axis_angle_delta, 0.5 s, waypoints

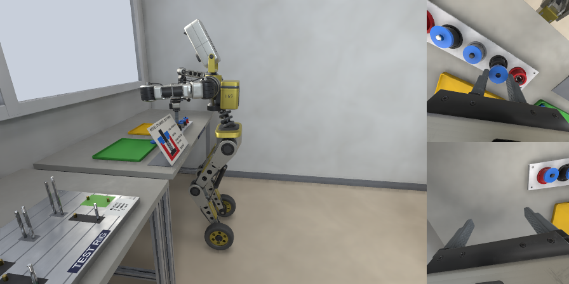R 336 -348 172, 0 0 -100, -9 100 0, 110. L 282 24 84, 0 0 -100, -31 95 0, 39. Base. Camera -151 1414 449, 12 -93 -34, -99 -13 0

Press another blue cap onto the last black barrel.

right position: 0.0 0.0 0.0
left position: 0.0 0.1 -0.6; gripper: 0.1
